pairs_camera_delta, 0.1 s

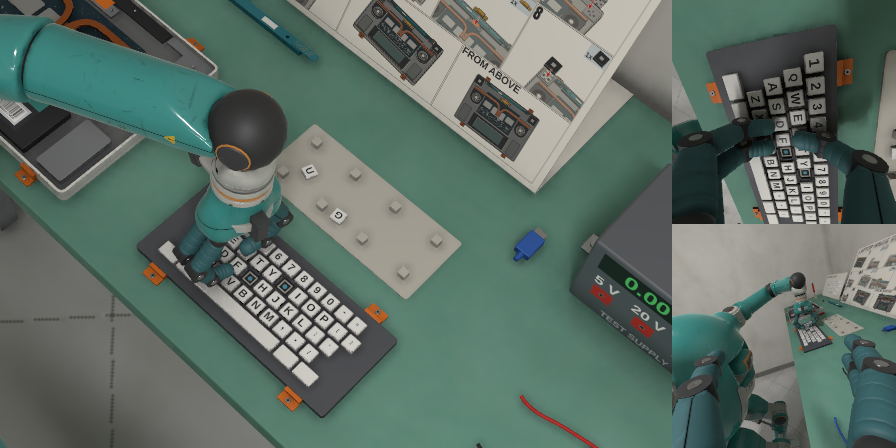R 182 279 861, -73 -57 38, 66 -42 63, 126, tips 0 -75 146, 12 74 147, -12 74 147. L -109 37 1192, -13 52 85, 81 -44 39, 16, tips 0 17 128, 12 -17 131, -12 -16 130. Base. Camera 1083, 5 -48 -88

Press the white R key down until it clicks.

R: position x=+0 y=+0 z=+0 | L: position x=-1 y=+1 z=+0 rotation rx=-0.2 ry=-0.2 rz=+0.2 grip=+1 thumb thumb_x=+0 thumb_y=+1 thumb_z=+2 index index_x=+0 index_y=+0 index_z=+0 middle middle_x=+0 middle_y=+0 middle_z=+0
